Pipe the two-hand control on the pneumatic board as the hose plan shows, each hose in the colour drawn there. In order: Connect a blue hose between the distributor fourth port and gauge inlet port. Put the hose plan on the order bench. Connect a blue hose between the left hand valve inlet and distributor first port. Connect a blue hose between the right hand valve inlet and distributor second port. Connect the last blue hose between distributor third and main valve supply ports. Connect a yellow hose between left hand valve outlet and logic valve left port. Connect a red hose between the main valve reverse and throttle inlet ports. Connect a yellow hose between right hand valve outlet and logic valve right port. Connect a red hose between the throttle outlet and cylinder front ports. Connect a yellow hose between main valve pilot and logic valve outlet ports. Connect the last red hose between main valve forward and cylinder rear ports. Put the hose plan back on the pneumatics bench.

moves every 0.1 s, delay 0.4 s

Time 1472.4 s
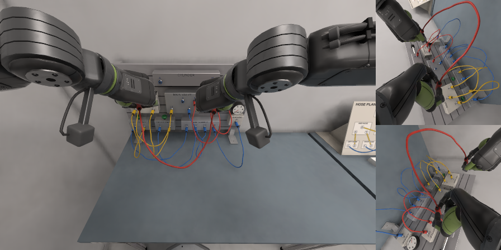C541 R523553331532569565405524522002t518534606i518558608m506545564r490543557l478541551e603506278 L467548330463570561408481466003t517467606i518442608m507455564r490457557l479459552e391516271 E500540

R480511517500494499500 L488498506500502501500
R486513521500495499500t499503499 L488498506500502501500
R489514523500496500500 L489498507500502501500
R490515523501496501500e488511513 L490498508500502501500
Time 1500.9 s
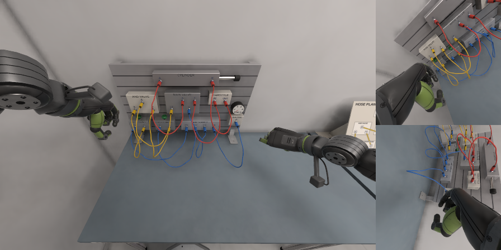C541 R595602341529572563409500542010t517529606i518565608m506543574r490540566l479539560e638556236 L445565320501600500499500400013t517473606i517434608m507456574r490460566l479461560e378531260 E500540

hold
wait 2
Lt501501501i500499502m500500501
Lt501506509i499491511m499499512r499500503l500500501
Lt501520517i500476517m498490532r499499525l501502514
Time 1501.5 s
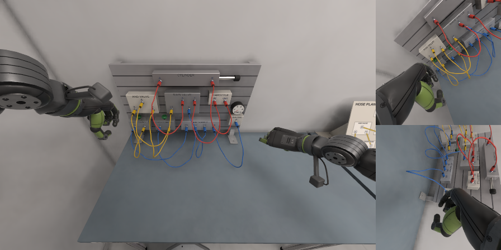C541 R595602341529572563409500542010t517529606i518565608m506543574r490540566l479539560e638556236 L445565320501600499499500400013t517473606i517434608m507456574r490460566l479461560e378531260 E500540

Lt500530516i502468514m498461547r497474551l499490538
Lt499529509i504474506m498441538r495447552l494460547
Lt498521501m499448519r498436530l491434528
Lt498511499i503494499m500475503l494450508
Lt498505499m500490499l498471493
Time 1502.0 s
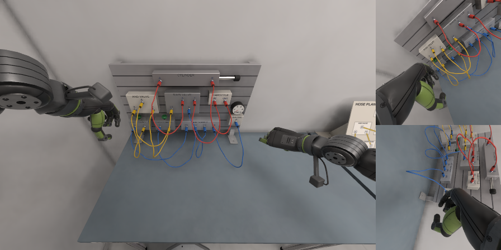C541 R595602341529572563409500542010t517529606i518565608m506543574r490540566l479539560e638556236 L445565320501600500499500400025t518480615i516423619m506456587r490461572l479462563e378531260 E500540

Lr501493498l500490495
Ll500494497
Ll499495497 B498496500
Ll500498499 B495489500
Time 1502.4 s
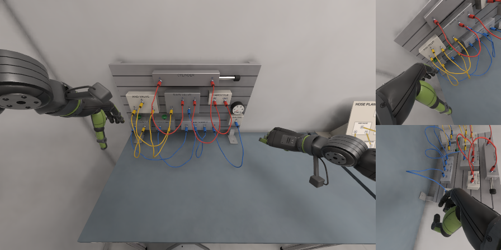C541 R595602341529572563409500542010t517529606i518565608m506543574r490540566l479539560e638556236 L445565320501600499499499400096t516511623i521396625m504398626r487397623l472403606e378531260 E500540

B491479500
B488470500
B484462500
B481456499
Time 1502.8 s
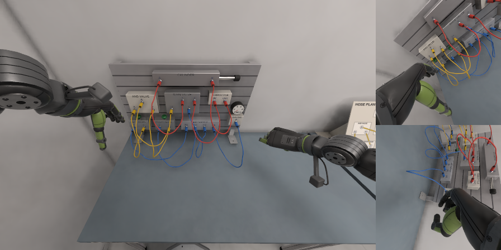C541 R595602341529572563409500542010t517529606i518565608m506543574r490540566l479539560e639556236 L445565320501600499499499400096t515512623i521395624m504394625r488393621l472397603e379531259 E500540

R501499499 B478449499
B476445499
L500499499 B475441500
B474439500
